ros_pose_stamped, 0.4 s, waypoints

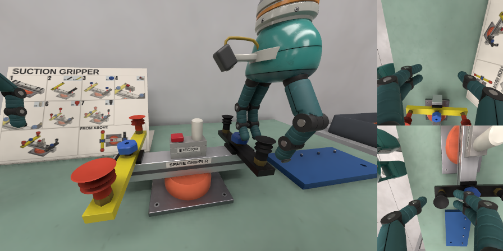R 307 -220 138, -5 -3 -100, 97 -25 -4, 51, tips 0 -35 145, 12 34 147, -12 33 146. L 484 173 157, 0 0 -100, 97 -25 0, 69, tips 0 44 145, 12 -43 147, -12 -43 147. Base. Head -24 20. Camera 193 -38 227, 86 -38 -34, -41 -91 0
right_pose: {position: {x: 0.3073, y: -0.2201, z: 0.1382}, orientation: {x: -0.791, y: -0.611, z: 0.028, w: 0.006}}
right_gripper: {position: 0.0511}
right_thumb: {thumb_x: 0.0000, thumb_y: -0.0348, thumb_z: 0.1453}
right_index: {index_x: 0.0115, index_y: 0.0335, index_z: 0.1469}
right_middle: {middle_x: -0.0115, middle_y: 0.0334, middle_z: 0.1464}
left_pose: {position: {x: 0.4839, y: 0.1726, z: 0.1565}, orientation: {x: -0.792, y: -0.611, z: -0.001, w: 0.000}}
left_gripper: {position: 0.0693}
left_thumb: {thumb_x: 0.0000, thumb_y: 0.0438, thumb_z: 0.1451}
left_index: {index_x: 0.0115, index_y: -0.0427, index_z: 0.1465}
left_middle: {middle_x: -0.0115, middle_y: -0.0426, middle_z: 0.1465}
base: {forward: 0.0000, left: 0.0000, turn_left: 0.000}
head: {pan: -0.421, tilt: 0.350}

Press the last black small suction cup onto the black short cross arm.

right_pose: {position: {x: 0.3049, y: -0.2299, z: 0.1888}, orientation: {x: -0.791, y: -0.611, z: 0.029, w: 0.006}}
right_gripper: {position: 0.0699}
right_thumb: {thumb_x: 0.0000, thumb_y: -0.0443, thumb_z: 0.1453}
right_index: {index_x: 0.0115, index_y: 0.0429, index_z: 0.1468}
right_middle: {middle_x: -0.0115, middle_y: 0.0427, middle_z: 0.1463}
left_pose: {position: {x: 0.4838, y: 0.1725, z: 0.1569}, orientation: {x: -0.787, y: -0.616, z: -0.003, w: -0.001}}
left_thumb: {thumb_x: 0.0000, thumb_y: 0.0440, thumb_z: 0.1451}
left_middle: {middle_x: -0.0115, middle_y: -0.0426, middle_z: 0.1464}
base: {forward: -0.0002, left: -0.0005, turn_left: 0.000}
